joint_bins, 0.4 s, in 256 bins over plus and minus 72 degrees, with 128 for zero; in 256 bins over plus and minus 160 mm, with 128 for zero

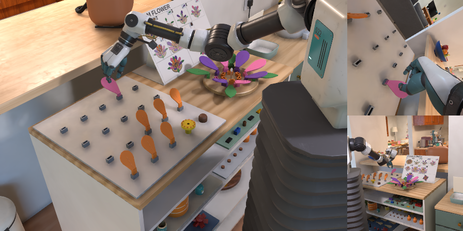R joints 41 34 60 53 -75 -69, 591 -478 111, 20 -20 -96, 69 72 0, 16, tips 15 25 125, 15 69 125, 6 43 74, -10 40 66, -21 39 60. Torso joints 397. Base. Camera 453 687 774, -6 -80 -59, -100 8 -2

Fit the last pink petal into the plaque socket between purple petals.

127 126 120 128 135 123 41 128 128 128 128 128 128 128 128 128 128 128 128 128 128 128 128 128 128 128
